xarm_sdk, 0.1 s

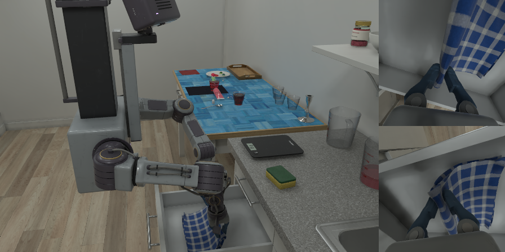R 384 -100 700, 14 -1 -99, -99 1 -14, 3. L 385 89 701, 14 0 -99, -99 0 -14, 4. Base. Camera 136 -976 1546, 14 90 -41, 99 -16 -1
right.set_servo_cartesian([384.0, -99.9, 700.5, -171.9, -0.3, -90.5])
right.set_gripper_position(41)
left.set_servo_cartesian([385.3, 88.6, 701.1, -171.9, -0.1, -90.1])
left.set_gripper_position(50)
base.move(0.0, 0.0, 0.0)

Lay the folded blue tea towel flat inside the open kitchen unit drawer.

right.set_servo_cartesian([422.7, -101.4, 664.1, -166.8, 0.0, -90.5])
right.set_gripper_position(0)
left.set_servo_cartesian([423.9, 88.1, 664.8, -166.8, -0.4, -90.1])
left.set_gripper_position(0)
base.move(0.1, 0.2, 0.0)
